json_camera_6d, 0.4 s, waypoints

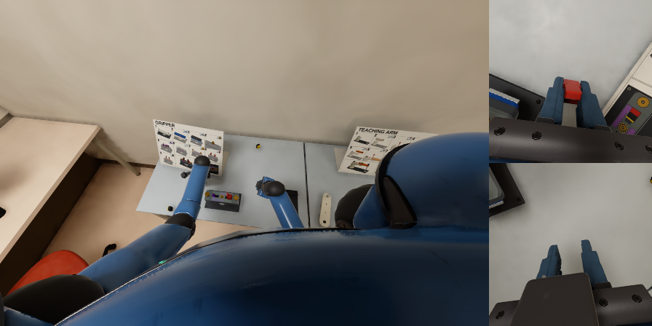R 86 123 877, -17 6 98, 34 -93 12, 31. L -257 111 959, -25 50 83, -16 -87 47, 21. Base. Head -16 60. Camera 948, 0 -50 -87
{"right": {"position": [0.086, 0.123, 0.877], "rotation": [-0.926, -0.353, -0.137, 0.338, -0.934, 0.118], "gripper": 0.031}, "left": {"position": [-0.257, 0.111, 0.959], "rotation": [-0.955, 0.012, -0.297, -0.158, -0.868, 0.471], "gripper": 0.021}, "base": [0.000, 0.000, 0.000], "head": [-0.273, 1.051]}

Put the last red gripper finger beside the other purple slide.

{"right": {"position": [0.087, 0.122, 0.877], "rotation": [-0.926, -0.353, -0.137, 0.339, -0.934, 0.118], "gripper": 0.031}, "left": {"position": [-0.247, 0.100, 0.920], "rotation": [-0.789, 0.431, -0.438, -0.585, -0.744, 0.323], "gripper": 0.001}, "base": [0.000, 0.000, 0.000], "head": [-0.266, 1.052]}
